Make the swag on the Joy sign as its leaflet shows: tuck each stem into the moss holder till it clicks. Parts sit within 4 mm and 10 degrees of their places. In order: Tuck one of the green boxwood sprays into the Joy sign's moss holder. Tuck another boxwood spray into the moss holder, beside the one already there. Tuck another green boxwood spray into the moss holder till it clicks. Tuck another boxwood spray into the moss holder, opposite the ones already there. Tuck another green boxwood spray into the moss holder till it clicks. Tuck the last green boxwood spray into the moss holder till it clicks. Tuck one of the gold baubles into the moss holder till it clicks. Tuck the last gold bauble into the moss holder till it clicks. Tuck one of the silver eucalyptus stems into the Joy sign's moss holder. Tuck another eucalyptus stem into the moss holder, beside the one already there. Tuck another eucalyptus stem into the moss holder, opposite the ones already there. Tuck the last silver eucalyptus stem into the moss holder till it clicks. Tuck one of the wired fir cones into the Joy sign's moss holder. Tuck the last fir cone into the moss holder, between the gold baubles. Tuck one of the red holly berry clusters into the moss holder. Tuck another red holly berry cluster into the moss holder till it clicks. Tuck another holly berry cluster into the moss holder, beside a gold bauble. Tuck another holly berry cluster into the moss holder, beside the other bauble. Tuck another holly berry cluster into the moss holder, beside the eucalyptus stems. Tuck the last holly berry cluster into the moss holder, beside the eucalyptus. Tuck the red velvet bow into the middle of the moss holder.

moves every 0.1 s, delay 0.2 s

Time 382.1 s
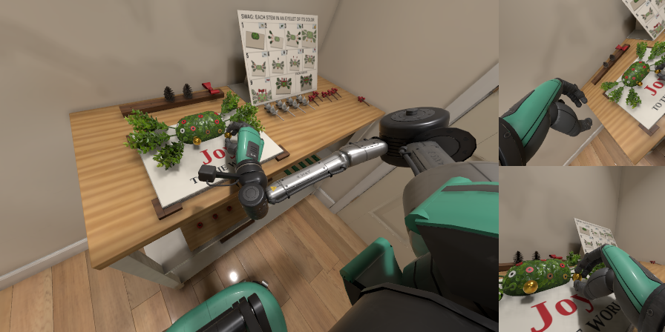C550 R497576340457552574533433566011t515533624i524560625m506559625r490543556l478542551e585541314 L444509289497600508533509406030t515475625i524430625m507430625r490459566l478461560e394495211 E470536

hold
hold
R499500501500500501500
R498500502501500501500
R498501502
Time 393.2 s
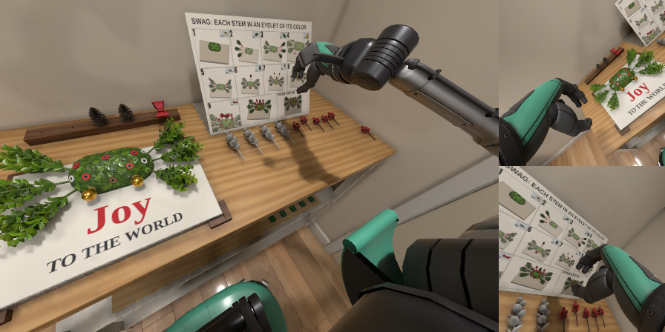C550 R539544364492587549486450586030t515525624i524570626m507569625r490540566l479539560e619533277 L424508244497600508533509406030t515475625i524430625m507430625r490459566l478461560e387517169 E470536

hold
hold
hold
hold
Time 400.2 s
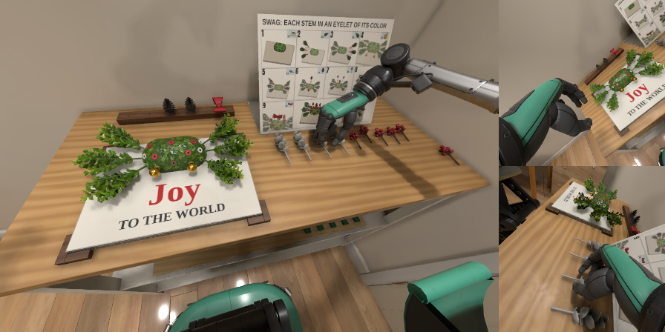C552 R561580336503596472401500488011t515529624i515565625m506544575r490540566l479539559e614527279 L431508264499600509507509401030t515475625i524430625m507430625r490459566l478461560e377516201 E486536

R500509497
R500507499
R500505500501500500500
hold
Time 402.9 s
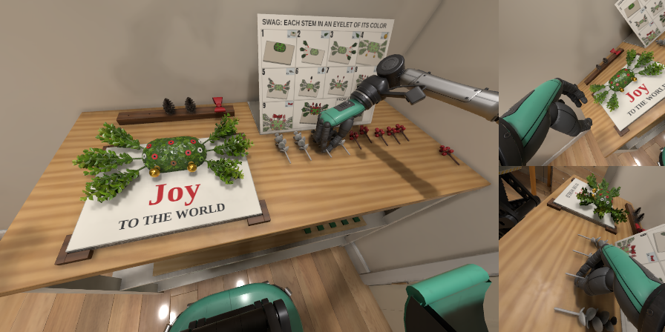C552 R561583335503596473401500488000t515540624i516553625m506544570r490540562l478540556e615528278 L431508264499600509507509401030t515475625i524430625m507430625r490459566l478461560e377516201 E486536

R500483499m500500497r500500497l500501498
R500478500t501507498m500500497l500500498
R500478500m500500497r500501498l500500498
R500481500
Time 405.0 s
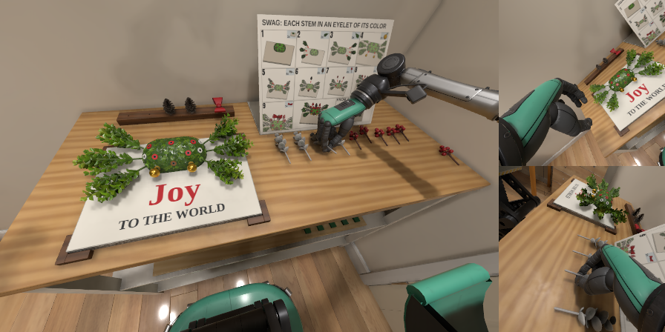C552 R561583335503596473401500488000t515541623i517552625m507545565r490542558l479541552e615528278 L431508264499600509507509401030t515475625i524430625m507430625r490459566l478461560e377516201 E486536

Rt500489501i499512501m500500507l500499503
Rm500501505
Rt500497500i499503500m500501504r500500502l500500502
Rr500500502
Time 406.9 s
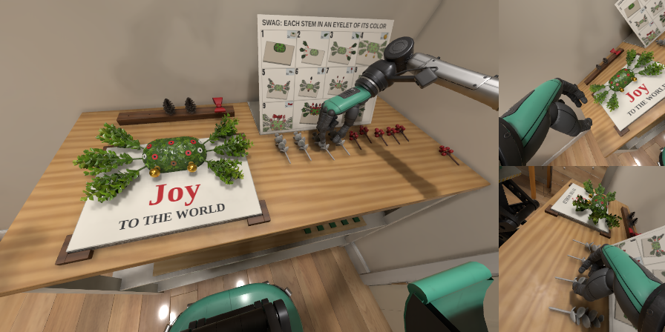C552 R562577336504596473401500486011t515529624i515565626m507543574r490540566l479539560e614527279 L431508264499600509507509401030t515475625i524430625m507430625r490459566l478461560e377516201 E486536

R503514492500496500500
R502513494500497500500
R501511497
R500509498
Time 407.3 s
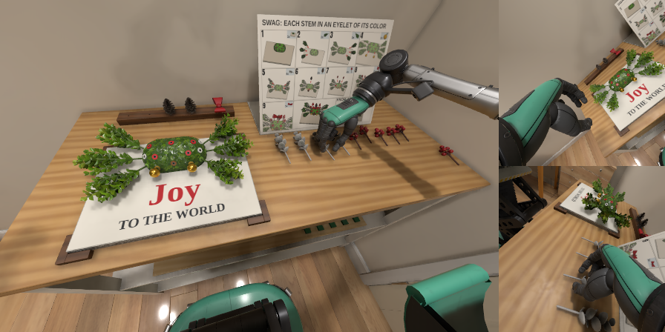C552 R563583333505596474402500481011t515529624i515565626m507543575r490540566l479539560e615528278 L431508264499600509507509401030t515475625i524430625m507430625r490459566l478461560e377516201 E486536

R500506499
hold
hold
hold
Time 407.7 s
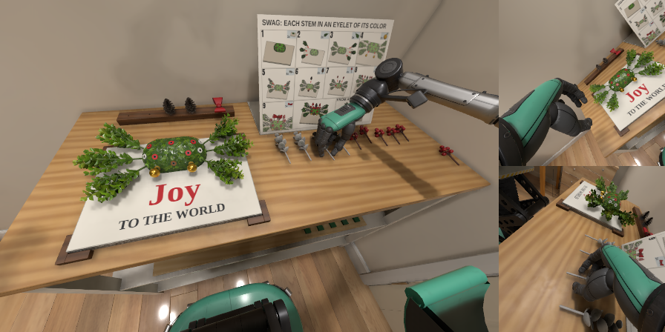C552 R563585333505596474402500481011t515529624i515565626m507543575r490540566l479539560e615529278 L431508264499600509507509401030t515475625i524430625m507430625r490459566l478461560e377516202 E486536

hold
hold
R500502500
R500503500
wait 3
Rt499499501
hold
hold
R501503500499500500500
Rt498499500
Rt498498500
R500502500
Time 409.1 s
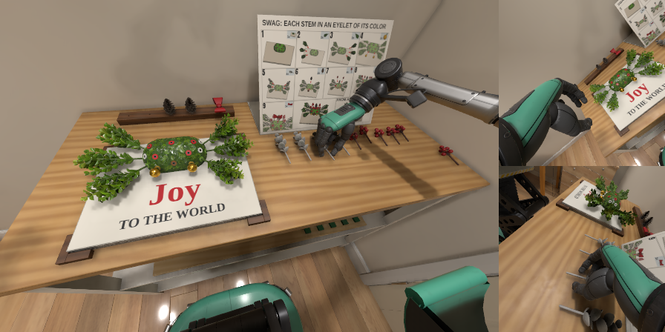C552 R563585333505596473402500481010t516529625i515565626m507543575r490540566l479539560e615529278 L431508264499600509507509401030t515475625i524430625m507430625r490459566l478461560e377516202 E486536

R500498500t498498500
R500494500t498502500i500497500
R500494499t500506500i501494500
R500496499
Rt501506500i501494500
Rt500505500i500494500
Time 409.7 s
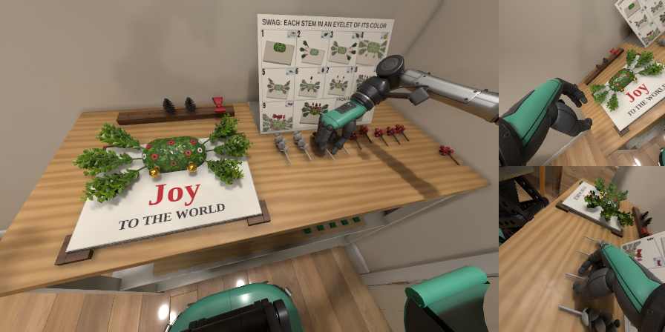C552 R563583332505596473402500481004t515533625i516560626m507543575r490540566l479539560e615529278 L431508264499600509507509401030t515475625i524430625m507430625r490459566l478461560e377516201 E486536

Rt500505500i500494500
Rt500505500i501494500
Rt500505500i501495500
Rt501503499m500500499
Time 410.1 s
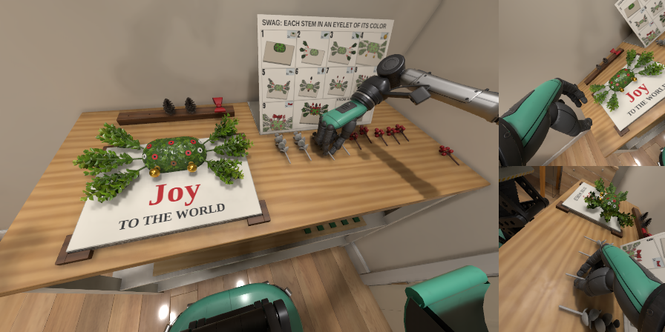C552 R563583332505596473402500481000t515538625i516555626m507543575r490540566l479539560e615528278 L431508264499600509507509401030t515475625i524430625m507430625r490459566l478461560e377516201 E486536

Rm500500498r500500499l500500499
Ri500498499r500501498l500501498
Rm500500498
hold
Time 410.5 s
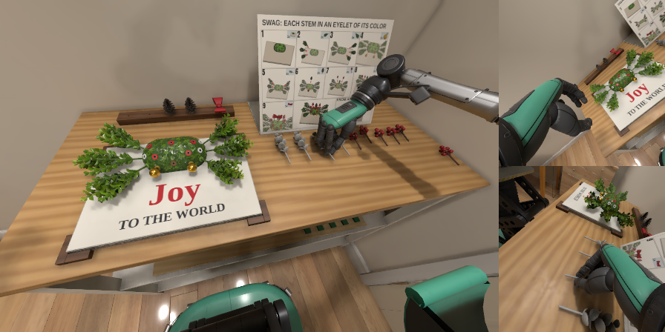C552 R563583332505596473402500481000t515537625i517552626m507543573r490540565l479539559e615528278 L431508264499600509507509401030t515475625i524430625m507430625r490459566l478461560e377516201 E486536

hold
Rt501507498i500499499r500500499
R500499500t501512496i501496498m500500497r499500497l500500498
R500495500
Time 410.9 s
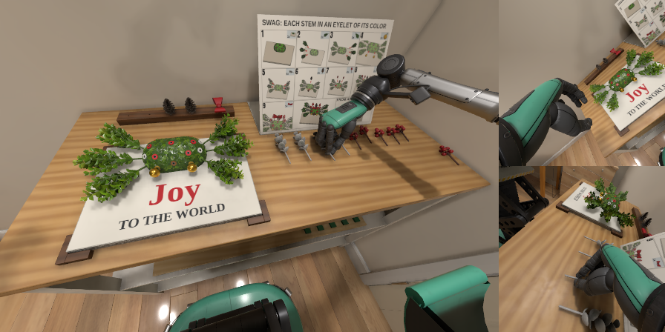C552 R563583332505596473402500481000t515536625i517551625m507543572r490541564l479540558e615528278 L431508264499600509507509401030t515475625i524430625m507430625r490459566l478461560e377516201 E486536

R500490500t501511497i501496498m500500497r500500497l500500498e500495500
R500483500t501510497m500500497r500500497l501501498e500493500
R500478500
R500478499t502510497i500496498m500500497r500501497l500501498
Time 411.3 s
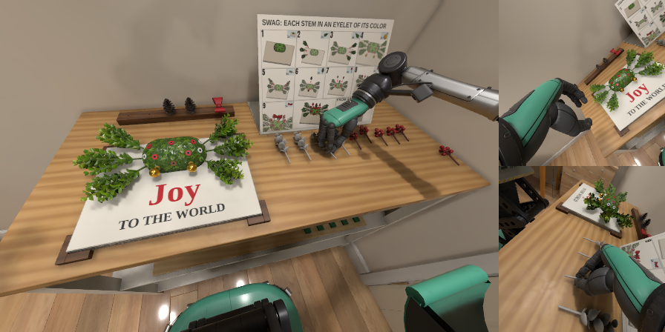C552 R563579333505596473402500481000t515538625i517551625m507544568r490541560l479540555e615527278 L431508264499600509507509401030t515475625i524430625m507430625r490459566l478461560e377516201 E486536

R500482499
R500489500m500501498l500500498
R500496500
Rm500501499r500501499
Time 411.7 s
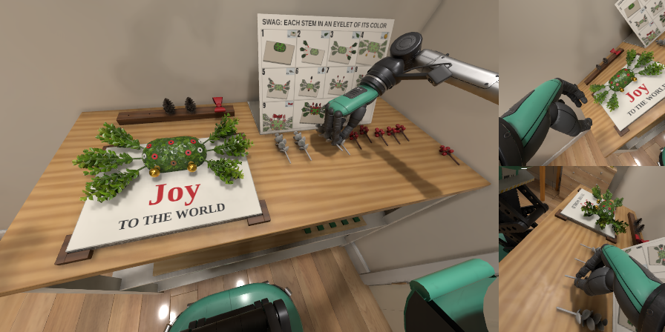C552 R563572332505596473402500481000t515538625i517551625m507544565r490541558l478541553e615525277 L431507264499600509507509401030t515475625i524430625m507430625r490459566l478461560e377516202 E486536

hold
hold
R492494499501502500500
R483488498502505500500
R479484496504511500500
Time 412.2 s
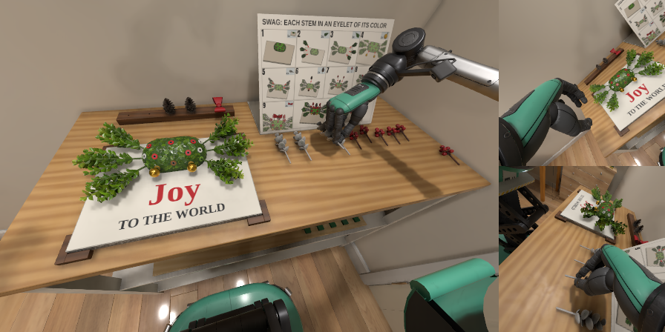C552 R563571332505596473402500481000t515538625i517551625m507545564r490542557l478541552e616525277 L431507264499600509507509401030t515475625i524430625m507430625r490459566l478461560e377516201 E486536

R479485495505516499500
R480487495506519499500
R481489495506519499500
R482490495506519499500
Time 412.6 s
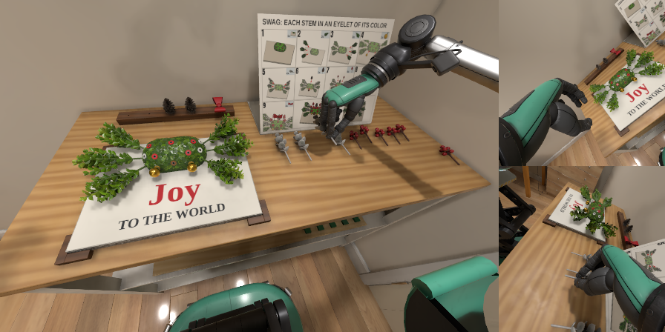C552 R553565331502598479400502502000t515538625i517551625m507545564r490542557l478541552e619525273 L431507264499600509507509401030t515475625i524430625m507430625r490459566l478461560e377516202 E486536

R482491495505519498500
R481492495505519497500
R481492495505519497500
R480493495505519497500
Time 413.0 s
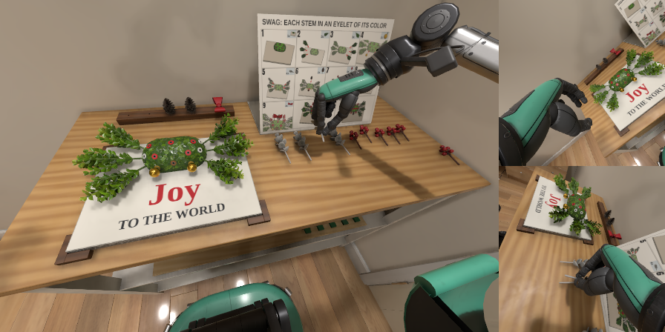C552 R546562329501599486404504526000t515538625i517551625m507545564r490542557l478541552e621526267 L431507264499600509507509401030t515475625i524430625m507430625r490459566l478461560e377516202 E486536

R480494495505519496500
R479495495505519495500
R479496496504519495500t503510497i501497499e495491510
R479497496503519495500e492489514
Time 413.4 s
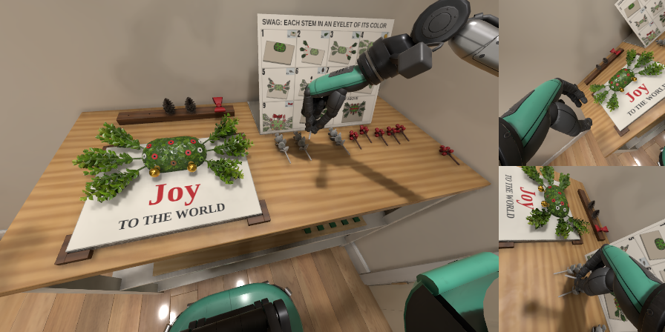C552 R538559328504600493415506552000t515538625i517551625m507545564r490542557l478541552e621525268 L431507264499600509507509401030t515475625i524430625m507430625r490459566l478461560e377516202 E486536

R479497495503519495500e488487517
R479499495503519494500e485486520
R479498496503519494500e480482524
R478499496502519494500
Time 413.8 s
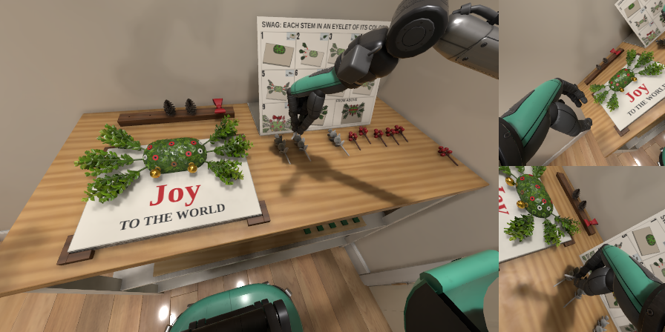C551 R529559326511599497436509576000t516538625i517551625m507545564r490542557l478541552e617520275 L431508264499600509507509401030t515475625i524430625m507430625r490459566l478461560e377516201 E486536

R478499496502519494500
R479501496501519494500
R479501496501519493500
R478501496500519493500
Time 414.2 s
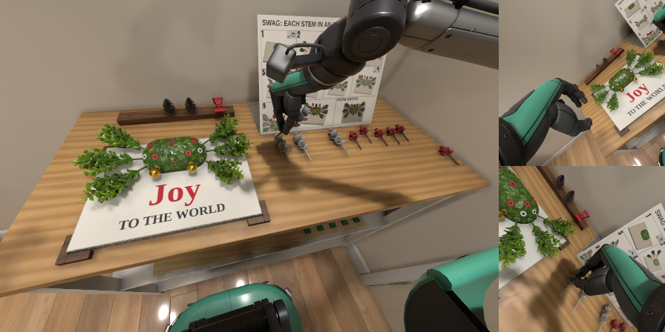C552 R520558324518598496460511591000t516538625i517551625m507545564r490542557l478541552e605512286 L431508264499600509507509401030t515475625i524430625m507430625r490459566l478461560e377516201 E486536

R478501497500519493500e458481523
R479502497500519494500e456482519
R480502497499519494500
R480501497499519494500
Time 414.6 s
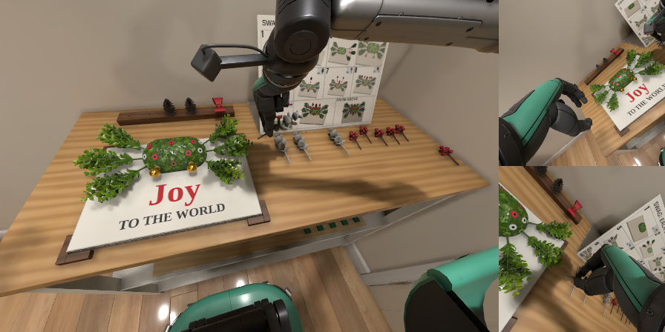C552 R513559323525596491484513598000t516538625i517551625m507545564r490542557l478541552e588504295 L431508264499600509507509401030t515475625i524430625m507430625r490459566l478461560e377516201 E486536

R479503497498519493500
R479503497498519493500e454485506
R480504497497519494500t502511496i500497498e455479499
R480503498497519495500e457479495
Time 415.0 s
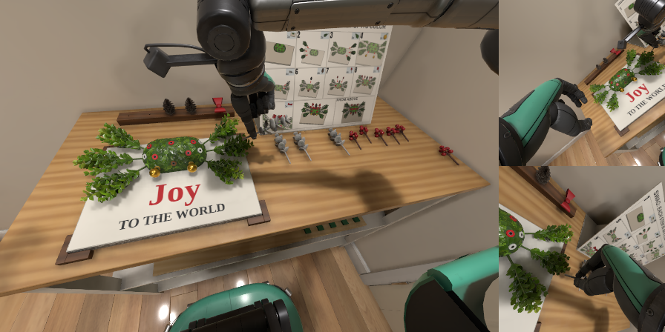C552 R504560321530593481513515598000t516538625i517551625m507545564r490542557l478541552e569500300 L431508264499600509507509401030t515475625i524430625m507430625r490459566l478461560e377516201 E486536

R480504498497519495500e457485494
R480504498497519496500t499507499i500495499m500500501r500500501l500500501e459495497
R478506498496518496500i501495498m500499502r500500502e462507501
R474510498496515497500t500510498i501493498l501500502e462513502
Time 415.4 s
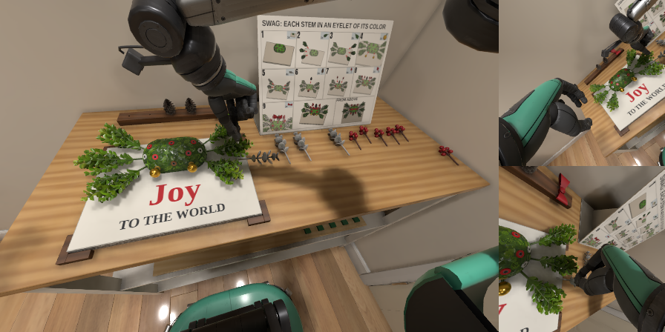C552 R495562319530589467544517588000t516540624i517550625m507545564r490542557l478541552e551494298 L431508264499600509507509401030t515475625i524430625m507430625r490459566l478461560e377516202 E486536

R471513498497511497500t501510497i502491497m500500501r499500500l501500500
R476513500499506498500m500501499
R484511502500502500500t501508497m500501498r500500498l500500499
R493506502t501507498i501491497m500500499r500500499
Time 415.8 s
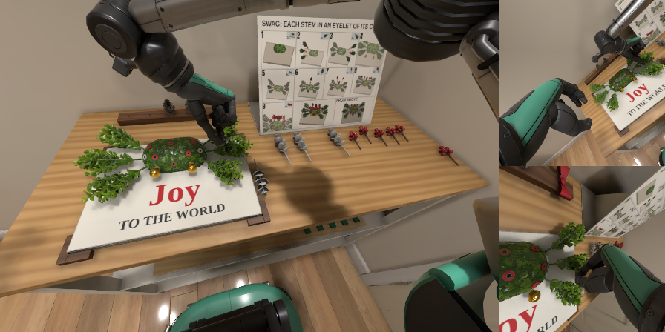C552 R485566318528586458558519579000t515542624i517552626m507544566r490542558l479541553e536500299 L431508264499600509507509401030t515475625i524430625m507430625r490459566l478461560e377516201 E486536

hold
hold
Rm500500501r500500501
R500500500i501492497l500500501
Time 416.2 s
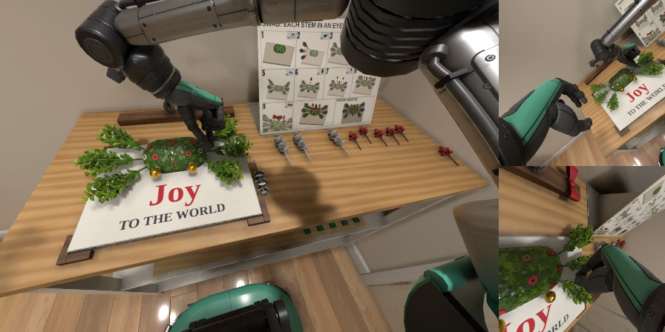C552 R482568319528587458559519579000t515541625i517551626m507545565r490542557l478541552e534501299 L431508264499600509507509401030t515475625i524430625m507430625r490459566l478461560e377516201 E486536

Rm500500501
Rr500500501
Rt501509497i501490497r500500499
R501499499m500500499l501500499
R506495498r500501498
R511489497t501508497i502491497
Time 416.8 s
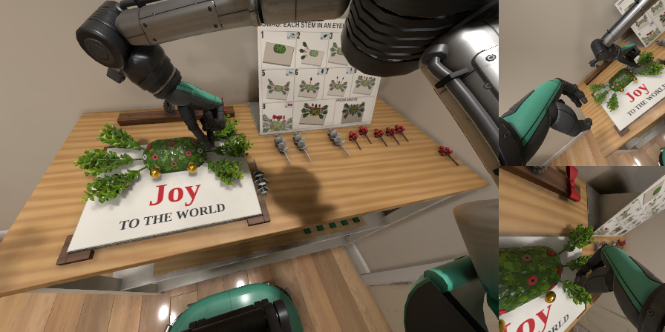C552 R482569319528587458559519579000t515542625i517552626m507544566r490542558l478541553e534501299 L431508264499600509507509401030t515475625i524430625m507430625r490459566l478461560e377516201 E486536

R512481496r500501500
R511474497r500500501
R507471497i501490497e508485494
R504472498r500499500e502481490
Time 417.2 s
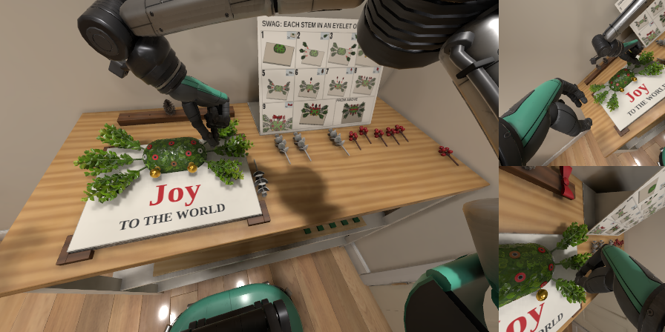C552 R486563318527587459559519579000t515542624i517552626m507545565r490543557l479541552e540497298 L431508264499600509507509401030t515475625i524430625m507430625r490459566l478461560e377516201 E486536

R502478499r500500499e500482489
R501484500t501506498i501495498m500500501r499500500l500500501e499488492
R501492500t501504499i500498499m500499504r500499503l500499503e499494496
Rt501504500i500499500m500499505r500498505l500499504
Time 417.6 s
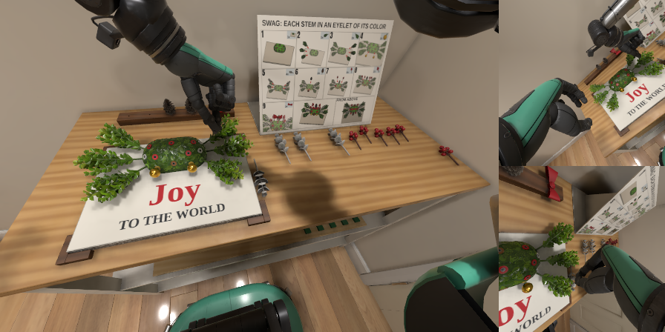C552 R487552317527587459559519579000t515540625i517550625m507544565r490542557l479541552e541490295 L431508264499600509507509401030t515475625i524430625m507430625r490459566l478461560e377516201 E486536

Rt500503499i499500500m500499506r500499505l501499504
Rt501505499m500500505r500499504l501499504
Rt501510497i501493498m500500502r500500501l500500501
Rt501510497i501492497m500500498r500500498l500501498
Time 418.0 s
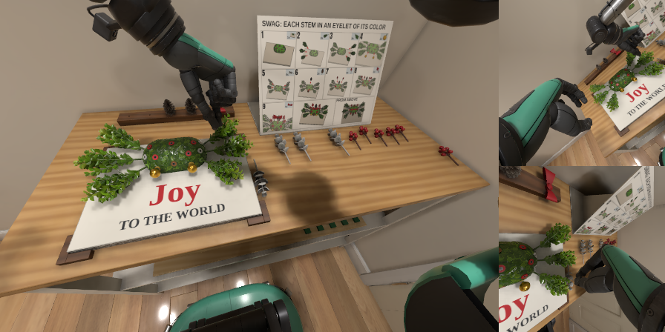C552 R488552317528587458559519579000t515540625i517552626m507543572r490541563l479539557e541490294 L431508264499600509507509401030t515475625i524430625m507430625r490459566l478461560e377516201 E486536

Rm500500497l500500497
Rt501506498i501496499m500500497r500501498l500500498
Rt501503499i500501500m500500501r500500501l500500501
Rm500500503r500500503l501500503
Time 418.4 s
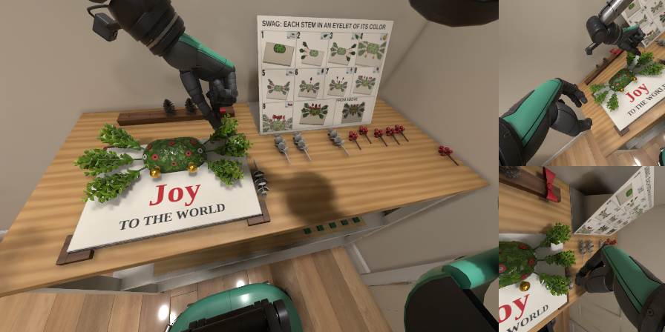C552 R488552317528587458559519579000t514540625i517550625m507543569r490541561l478540555e541490294 L431508264499600509507509401030t515475625i524430625m507430625r490459566l478461560e377516201 E486536

Rt501508498i501495498m500500502l501500502
Rt501505499i500498500r500500501
Rt501504499i499500500m500500501r500500501l500500501
Rm500500502
Rt501508498i501496499
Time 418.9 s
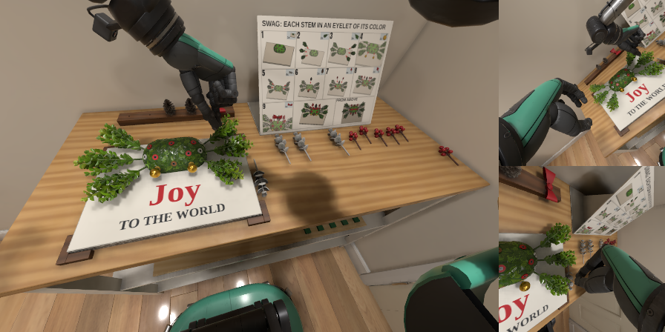C552 R488552317528587458559519579000t514540625i517551625m507543572r490541564l479540558e541490294 L431508264499600509507509401030t515475625i524430625m507430625r490459566l478461560e377516201 E486536

Rt501510497i501492497m500500499r500500499l500500499
Rm500500497r500500497l500500497
Rt501508497m500500497
Rt502510497i502491497m500500497r500500497l501501498
